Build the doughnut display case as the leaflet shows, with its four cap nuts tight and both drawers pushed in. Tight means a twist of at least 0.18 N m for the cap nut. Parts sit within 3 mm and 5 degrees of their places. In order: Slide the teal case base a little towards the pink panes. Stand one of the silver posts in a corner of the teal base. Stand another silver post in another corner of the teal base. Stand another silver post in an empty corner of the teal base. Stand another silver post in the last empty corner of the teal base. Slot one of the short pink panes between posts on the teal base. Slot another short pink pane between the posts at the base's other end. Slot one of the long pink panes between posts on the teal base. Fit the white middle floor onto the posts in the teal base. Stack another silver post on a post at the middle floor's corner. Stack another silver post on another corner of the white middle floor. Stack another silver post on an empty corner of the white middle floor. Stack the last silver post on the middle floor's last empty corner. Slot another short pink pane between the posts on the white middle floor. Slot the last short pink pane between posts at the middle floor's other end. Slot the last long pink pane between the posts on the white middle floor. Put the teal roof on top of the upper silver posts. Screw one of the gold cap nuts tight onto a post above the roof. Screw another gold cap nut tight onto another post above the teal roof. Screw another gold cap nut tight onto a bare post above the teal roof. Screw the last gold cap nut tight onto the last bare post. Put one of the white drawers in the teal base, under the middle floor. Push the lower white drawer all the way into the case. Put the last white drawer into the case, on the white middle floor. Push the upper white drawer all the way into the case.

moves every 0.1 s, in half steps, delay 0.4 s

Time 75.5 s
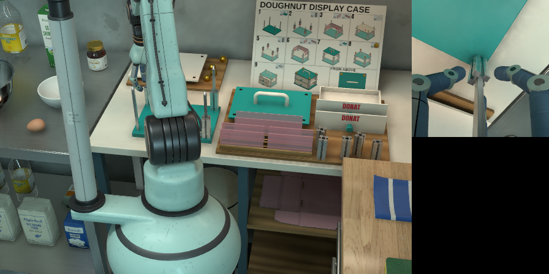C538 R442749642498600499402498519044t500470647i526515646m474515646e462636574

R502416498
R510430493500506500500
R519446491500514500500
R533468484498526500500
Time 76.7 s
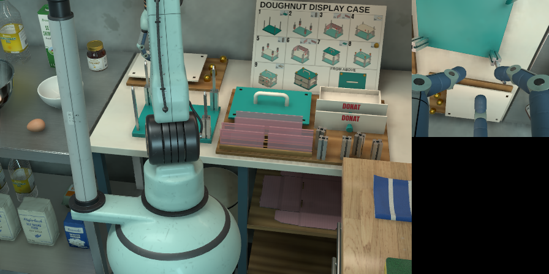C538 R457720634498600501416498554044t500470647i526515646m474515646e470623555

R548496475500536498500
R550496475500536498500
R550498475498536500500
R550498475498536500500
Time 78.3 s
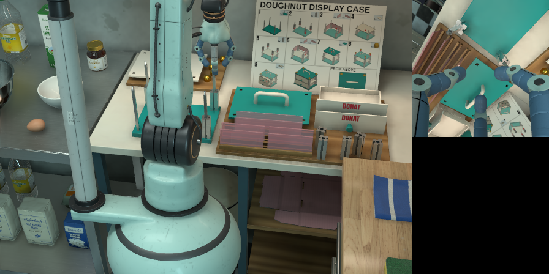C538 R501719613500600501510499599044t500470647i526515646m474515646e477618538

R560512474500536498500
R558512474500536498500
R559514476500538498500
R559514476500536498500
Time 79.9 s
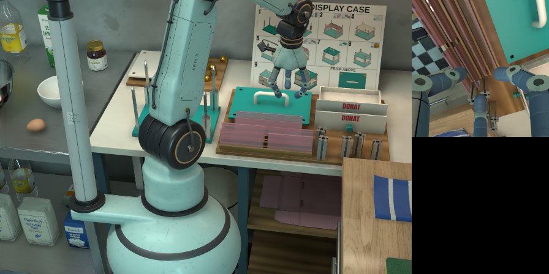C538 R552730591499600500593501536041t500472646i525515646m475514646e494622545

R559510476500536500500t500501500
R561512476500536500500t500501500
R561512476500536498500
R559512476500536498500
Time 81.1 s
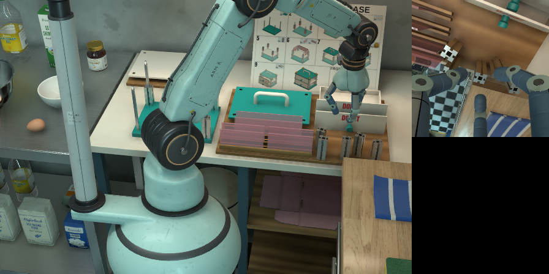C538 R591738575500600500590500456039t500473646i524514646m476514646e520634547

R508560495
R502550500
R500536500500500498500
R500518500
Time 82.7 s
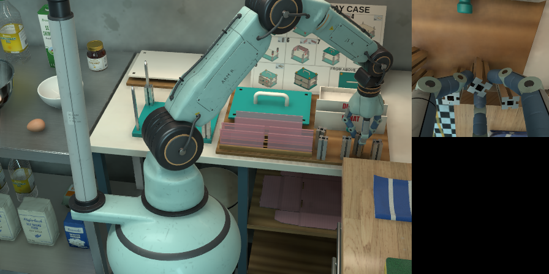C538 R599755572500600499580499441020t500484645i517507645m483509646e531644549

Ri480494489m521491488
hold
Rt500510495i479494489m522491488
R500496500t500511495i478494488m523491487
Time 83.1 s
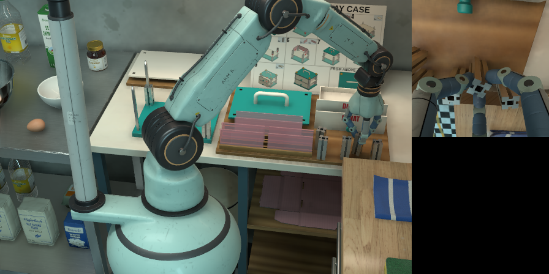C538 R599755572500600499580499441019t500485644i517507645m483508646e531644549

R500482500m523491486
R500462500t500511494i477494487m524491486
R498438500
R498422500
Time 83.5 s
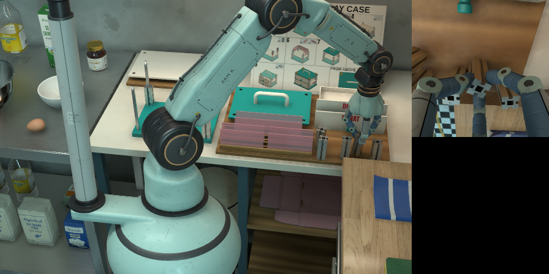C538 R599755572500600499580499441018t500485644i517507645m483508646e531644549

R496418502
R492424505
R479436509t500509495i476494487m525491485
R461450517500498500500
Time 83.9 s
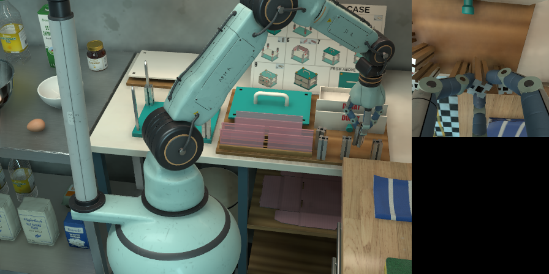C538 R599743572501600499580499441018t500486644i516508645m483508646e526639547

R444464526500494500500
R430476531500494500500
R424482533500494500500
R424484533500494500500
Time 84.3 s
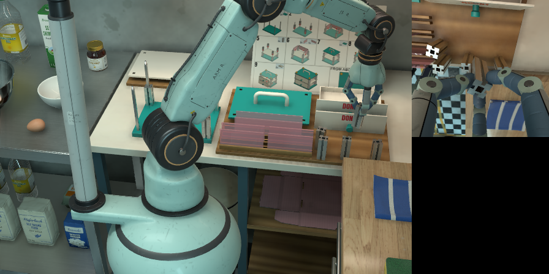C538 R594729574501600500581499441018t500486644i516508645m483508646e519633545

R422482533500494500500
R422482533500494502500t500508496i475494486m526492485
R424482531500496502500
R424484531498496500500
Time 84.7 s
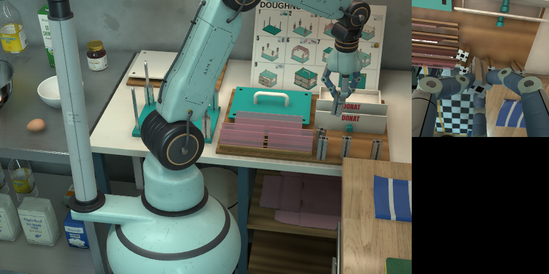C538 R579724581502600500583498445018t500486644i516508645m483508646e507626545

R424484533500494500500
R426482533500494500500
R426482533500494500500
R426484531500494502500t500507497m526493485
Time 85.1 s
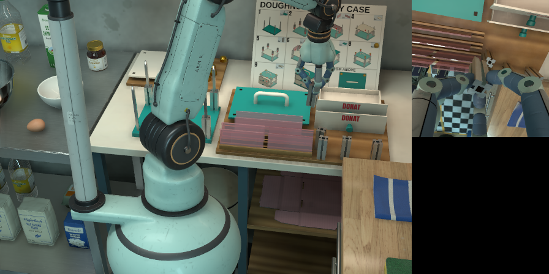C538 R562721588502600499585498448018t500486644i516508645m483509646e495622543

R424484533500494502500
R422484533500494502500
R424484533500494500500
R424484531500496500500
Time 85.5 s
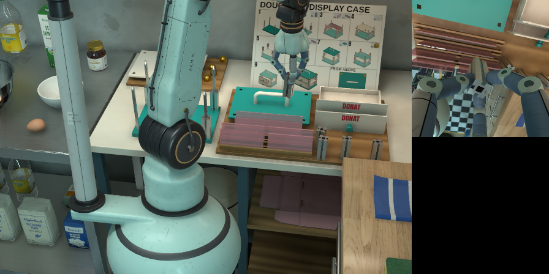C538 R546717595503600499588497452018t500486644i516508645m483509646e486619540

R424484531500496500500t500506497i474495486
R424484533500494502500
R422484533500494502500
R422484531500494500500
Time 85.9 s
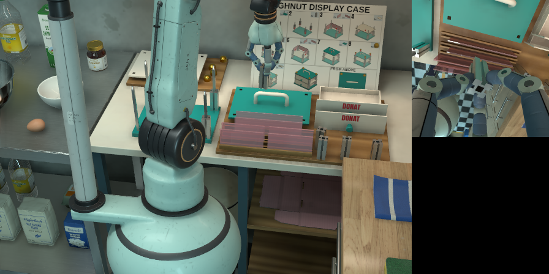C538 R529714602504600499590496456018t500486644i516508645m483509646e480617537

R421488521500494500500
R419494511500494502500
R418498503500494502500
R416500500500494500500
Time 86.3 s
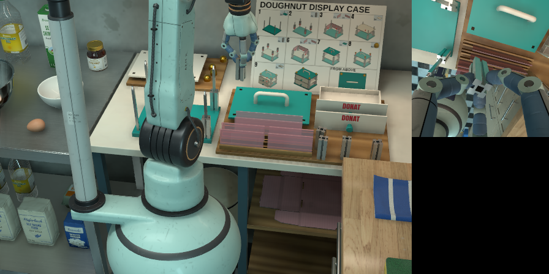C538 R512710609504600499591496460018t500486644i516508645m483509646e477617535

R416502496500494500500t500505498i474496486m527493484
R417502493500494502500
R417502493500494502500
R415502494500492500500
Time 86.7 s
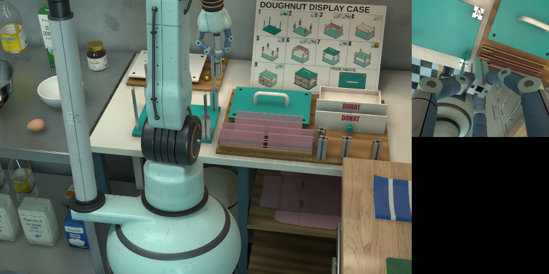C538 R494710610505600499593495464018t500486644i516508645m483509646e474616532

R417504493500492500500
R417504493498494502500
R417504493498494502500
R415504494500494502500
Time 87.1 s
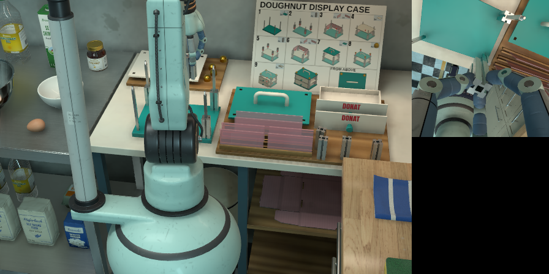C538 R476710609506600499595494469018t500485644i516508645m483509646e474615529

R417504493500494500500t500504498i474497486m527494484
R417504493500494500500
R424502495500494502500
R433502494498494502500
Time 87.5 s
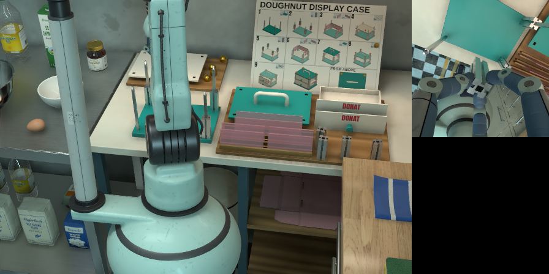C538 R458711607506600499596494473018t500485644i516508645m483509645e473616530

R452502495
R468502498500498502500
R484500499
hold
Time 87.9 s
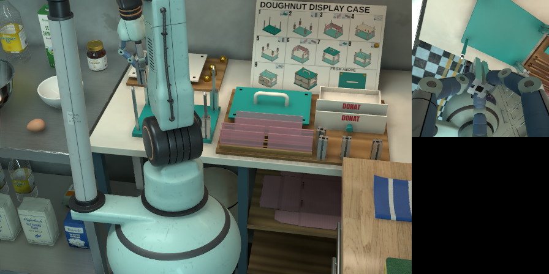C538 R441712606507600499597493478019t500485644i516509645m483509645e471616534

Ri474496486m528495484
hold
R500500502
R500504504500496502500
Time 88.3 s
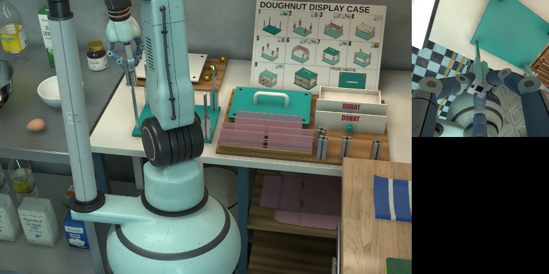C538 R437712606506600499597494479019t500485644i516509645m483509645e470617535

R500508506502494504500
hold
hold
R500500500
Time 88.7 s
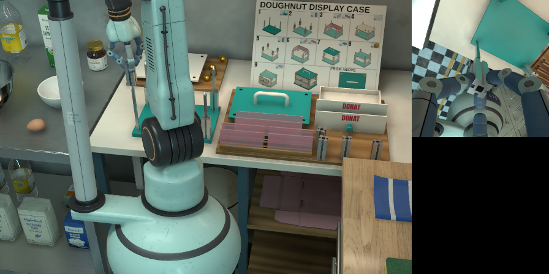C538 R437712606505600499598495480019t500486644i516509645m483509645e470617535

Rt499503499
hold
R498500500
R498502500
R500506500
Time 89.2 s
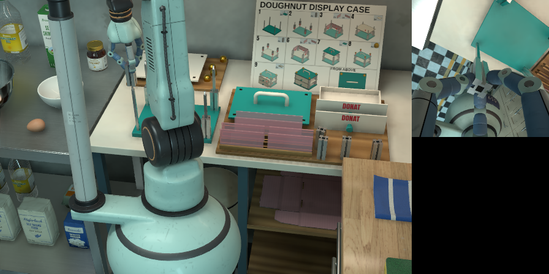C538 R437713607504600500598496481019t500486644i516509645m483509645e470617535

R500508500
R500508500
R500508500
R502508500
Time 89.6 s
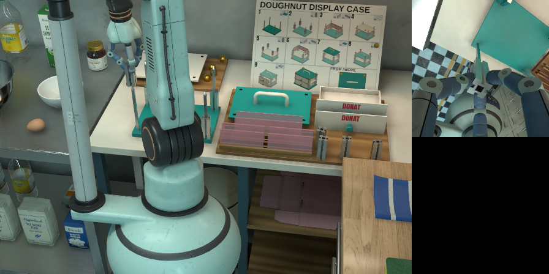C538 R437713607504600500598496481019t500485645i516509645m483509645e470617535

R500506500
R500506502
R500508502
R500508500
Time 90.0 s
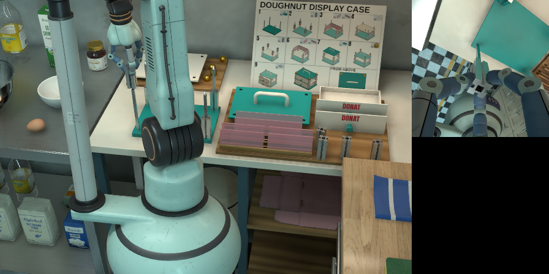C538 R437715607504600500598496481019t500485645i516509645m483509645e470617536

R500508498
R500508500
R500508500
R500506500
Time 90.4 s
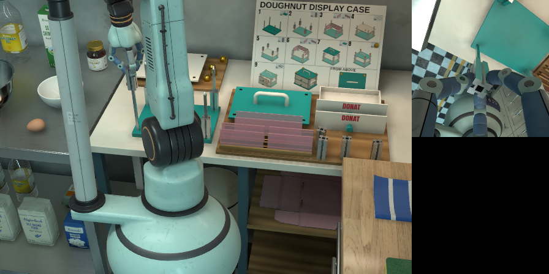C538 R437717607504600500598496481019t500485645i516509645m483509645e469617537

hold
hold
hold
R500506500
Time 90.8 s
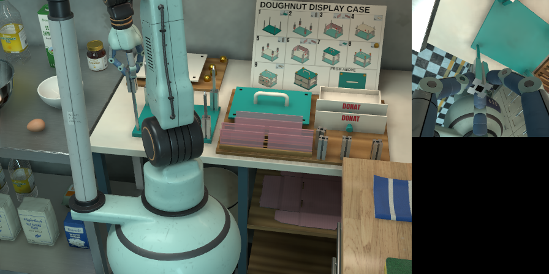C538 R437719607504600500598496481019t500485645i516509645m483509645e469617538

R500516500
R500526500
R500530502
R500532502
R500534500
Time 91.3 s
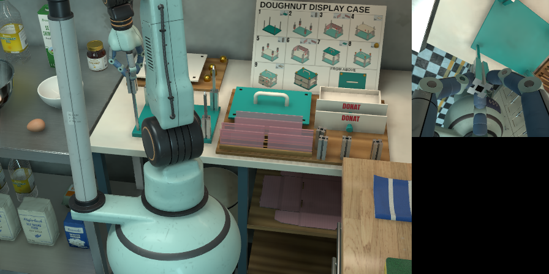C538 R437720607504600500598496481019t500485645i516509645m483509645e469617538

R500536500
R500536502
R500536502
R500534502
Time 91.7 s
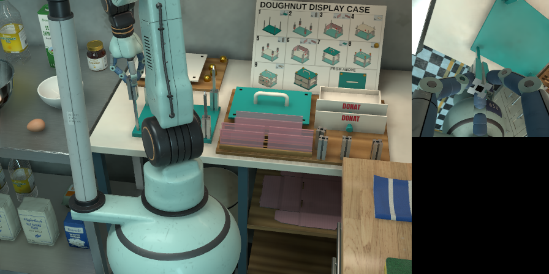C538 R437727607504600500598496481019t500485645i516509645m483509645e467618542

R500534502
R500534502
R500534502
R500536502
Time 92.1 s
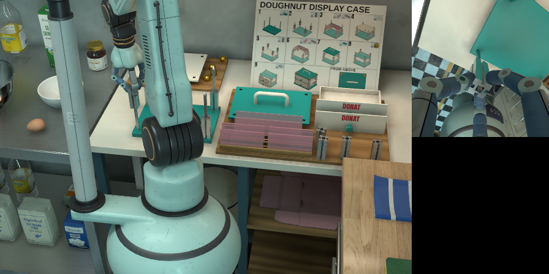C538 R437734607504600500598496481019t500486645i516509645m483509645e465620546

R500536502
R500536502t499502499i474495485
R500532500
R500526500
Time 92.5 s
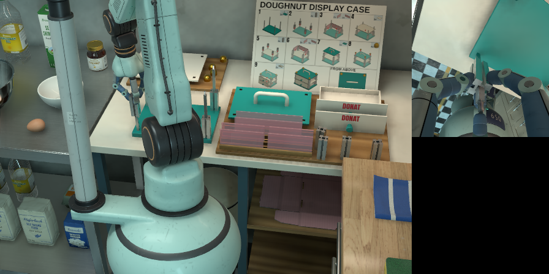C538 R437742607504600500598496481019t500486645i516509645m483509645e463621550

R500520500
R500514500
hold
R500502500
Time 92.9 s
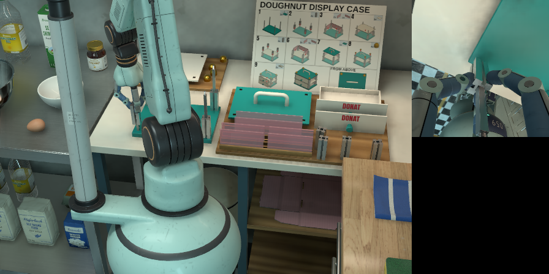C538 R437749607504600500598496481019t500485645i516509645m483509645e461623554

hold
hold
Rt500501500i487496494m514495494
Rt500501500i499500500m501500500
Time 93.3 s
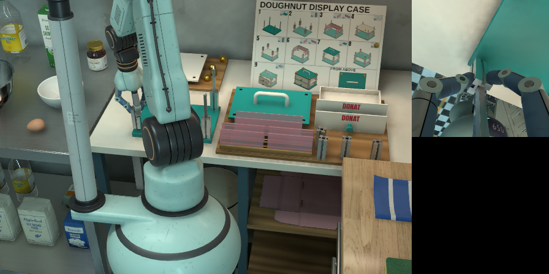C538 R437752607504600500598496481019t500485645i516509645m483509645e461624555

Rt500498500i502501500m498501500
Rt500496500i503503500m497503500
Rt500488501i507505500m493505500
Rt500484501i509507500m491507500
R498500502t500483502i505504501m495504501
Rt500493501m499501501
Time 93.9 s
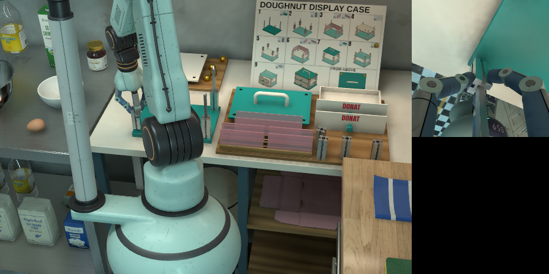C538 R437752607504600500598496481023t500484645i519509646m480510646e461624556

Rt500500501
hold
Rt500502500
hold
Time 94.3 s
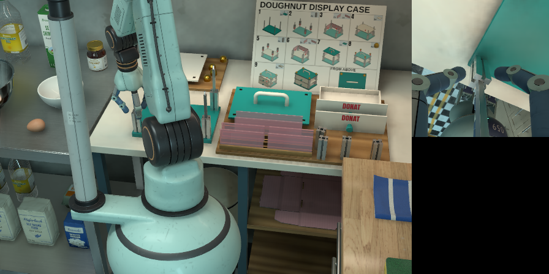C538 R437752607504600500598496481046t500467646i526515646m473515647e461624556

hold
R500482500
R500460500
R500436498
R500422500
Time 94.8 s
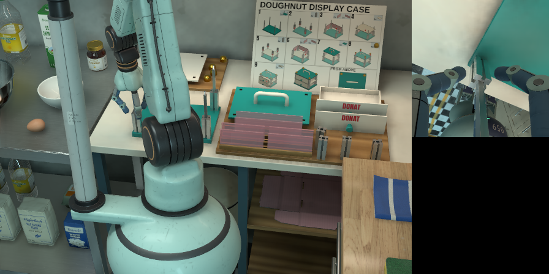C538 R437752607504600500598496481043t500470647i526515647m474515647e461624556

R500416500
R502418500
R512428497500498500500
R526442494500492500500i499499500m501499500
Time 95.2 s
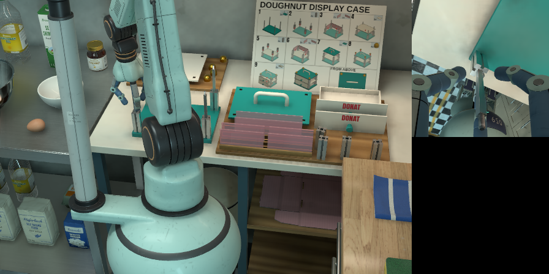C538 R437739607504600500598496481043t500470647i526515647m474515647e464620548

R547462489498480500500t500504499i495497498m506497498
R563480484498470500500t500501500i499500500m501499500
R573492481498464500500t500505499i494496498m507496498
R577496481498464500500t500499501i501501501m499500501
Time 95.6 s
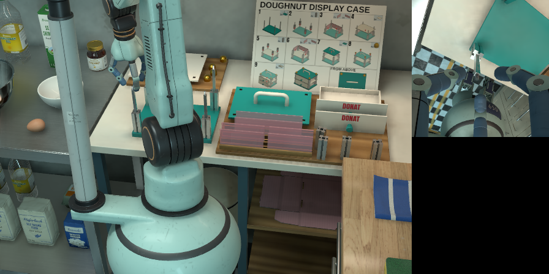C538 R439724606504600501599496484043t500470647i525515647m475515647e469617538

R579498481500466500500t500505499i495497498m506497498
R579498479500466500500t500499501i502501501m498501501
R579498479498464500500t500503499i497498499m503498499
R579498479498464500500t500499500i502501501m498501501
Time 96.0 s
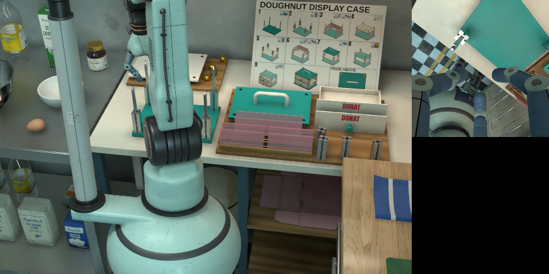C538 R454721602503600500600497508034t500473646i521512645m480512646e473615529

R579500481498464500500t500503499i497498499m504498499
R581500481500464498500t500501501i500500501m499501501
R581500479500466498500t500505499i494497498m506497498
R579498479498466498500t500501501i500500501m499501501
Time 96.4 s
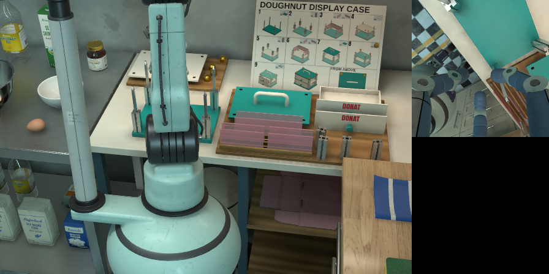C538 R471720598501600501594499534031t500475646i520512645m481511646e474615522

R577500479498464500500t500504499i496497499m505497499
R577506479498466500500t500499500i502501501m498501501
R579512479500468498500t500499500i502501501m497501501
R579518479500470498500t500499501i502501501m497502501
